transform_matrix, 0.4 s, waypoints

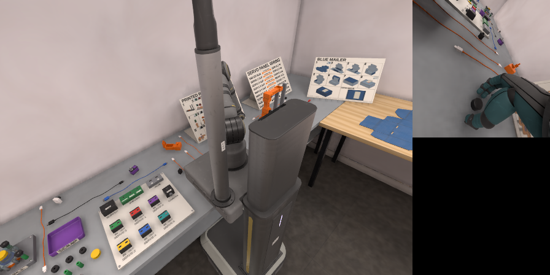R 299 -148 12, 0 0 -100, 46 89 0, 44, tips 13 11 104, 20 67 105, 6 68 105. Base. Camera -386 402 785, 66 -42 -62, -61 -78 -11
matrix: -0.889 0.457 0.003 0.299 0.457 0.889 0.002 -0.148 -0.002 0.003 -1.000 0.012; gripper: 0.044; thumb: 0.013 0.011 0.104; index: 0.020 0.067 0.105; middle: 0.006 0.068 0.105
base: 0.000 0.000 0.000

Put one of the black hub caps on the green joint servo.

matrix: -0.890 0.457 0.002 0.300 0.457 0.890 0.000 -0.148 -0.002 0.001 -1.000 0.013; gripper: 0.029; thumb: 0.013 0.018 0.104; index: 0.020 0.058 0.105; middle: 0.006 0.060 0.105
